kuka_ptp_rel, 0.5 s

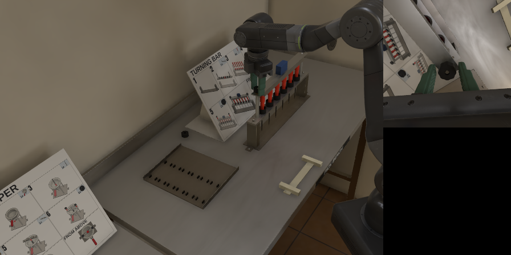R joints -37 29 70 0 80 -63, 511 259 231, 0 0 -100, -98 -18 0, 39. Torso joints 405. Base. Camera -615 655 962, 80 -11 -59, -20 -98 -9

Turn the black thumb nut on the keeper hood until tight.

PTP_REL {A1 0.17, A2 -0.03, A3 -0.05, A4 0.46, A5 -0.06, A6 -59.35}
